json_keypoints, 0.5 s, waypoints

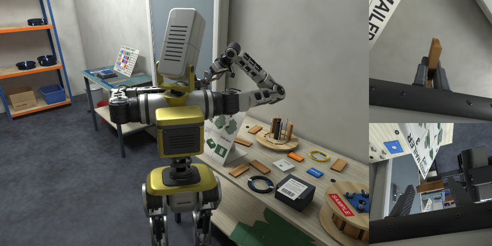R 365 -230 1200, 53 31 -79, -51 86 0, 64. L 405 -205 1169, 50 -86 0, 42 25 87, 11. Base. Camera -932 86 1620, 88 -11 -46, -13 -99 -2
{"right": {"points": [302.0, -266.6, 1294.4, 386.8, -265.7, 1199.6, 344.1, -193.3, 1199.4]}, "left": {"points": [345.2, -100.8, 1169.0, 412.0, -200.7, 1183.1, 398.9, -208.4, 1155.7]}, "base": [0.0, 0.0, 0.000]}

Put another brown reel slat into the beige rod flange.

{"right": {"points": [318.8, -257.4, 1314.4, 399.5, -258.9, 1216.2, 357.4, -186.1, 1216.5]}, "left": {"points": [345.0, -101.5, 1169.8, 412.6, -201.0, 1175.9, 398.1, -209.5, 1164.2]}}
